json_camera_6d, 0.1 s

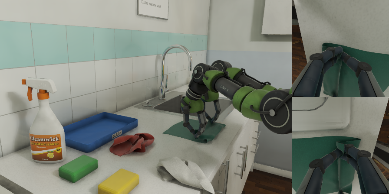R 304 103 1068, 17 98 12, 87 -9 -48, 0, tips 0 -4 146, 12 4 147, -12 4 146. L 197 143 909, 17 98 13, -82 7 56, 0, tips 0 3 145, 12 -3 147, -12 -4 147. Base. Camera 381, 1 -97 -24
{"right": {"position": [0.304, 0.103, 1.068], "rotation": [0.462, -0.188, 0.867, 0.871, -0.087, -0.483], "gripper": 0.000, "thumb": [0.000, -0.004, 0.146], "index": [0.012, 0.004, 0.147], "middle": [-0.012, 0.004, 0.146]}, "left": {"position": [0.197, 0.143, 0.909], "rotation": [-0.542, 0.200, -0.816, -0.823, 0.069, 0.563], "gripper": 0.000, "thumb": [0.000, 0.003, 0.145], "index": [0.012, -0.003, 0.147], "middle": [-0.012, -0.004, 0.147]}, "base": [0.000, 0.000, 0.000]}

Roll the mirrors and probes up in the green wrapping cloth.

{"right": {"position": [0.302, 0.107, 1.073], "rotation": [0.453, -0.195, 0.870, 0.881, -0.054, -0.470], "gripper": 0.001, "thumb": [0.000, 0.017, 0.133], "index": [0.012, -0.012, 0.138], "middle": [-0.012, -0.010, 0.138]}, "left": {"position": [0.192, 0.145, 0.912], "rotation": [-0.542, 0.194, -0.818, -0.830, 0.031, 0.557], "gripper": 0.000, "thumb": [0.000, -0.017, 0.133], "index": [0.012, 0.012, 0.138], "middle": [-0.012, 0.012, 0.138]}, "base": [0.000, 0.000, 0.000]}
